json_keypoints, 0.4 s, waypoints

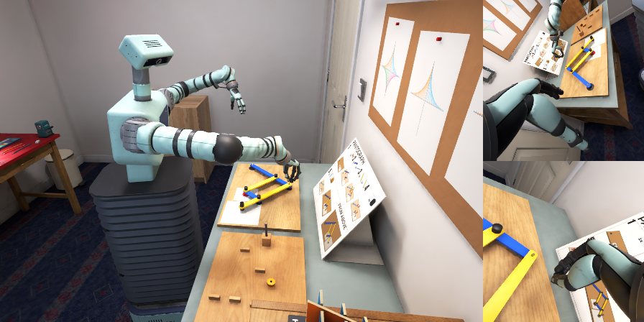R 609 -105 107, -1 0 -100, 92 39 -1, 6, tips 13 29 104, 17 44 105, 4 51 106. L 420 370 272, 0 0 -100, -50 87 0, 81, tips 13 10 103, 18 -89 104, 3 -90 105. Base. Camera 348 -1105 734, 5 88 -46, 100 -8 -5
{"right": {"points": [609.7, -104.5, 227.3, 596.6, -109.9, 107.4, 620.8, -99.7, 107.2], "thumb": [12.8, 28.7, 104.4], "index": [17.1, 44.2, 104.8], "middle": [3.7, 50.7, 105.6]}, "left": {"points": [420.4, 369.2, 392.4, 395.3, 413.2, 272.6, 445.7, 326.1, 272.3], "thumb": [12.8, 10.3, 103.3], "index": [17.8, -89.0, 104.3], "middle": [3.4, -89.5, 105.2]}, "base": [0.0, 0.0, 0.000]}

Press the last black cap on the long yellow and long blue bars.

{"right": {"points": [614.8, -56.8, 206.4, 605.5, -60.5, 86.4, 623.7, -52.2, 86.4], "thumb": [12.0, 37.6, 101.4], "index": [17.4, 42.2, 103.5], "middle": [3.7, 44.8, 102.6]}, "left": {"points": [419.9, 368.5, 392.9, 394.9, 412.2, 272.9, 445.3, 325.1, 272.8]}, "base": [0.5, -0.6, 0.000]}
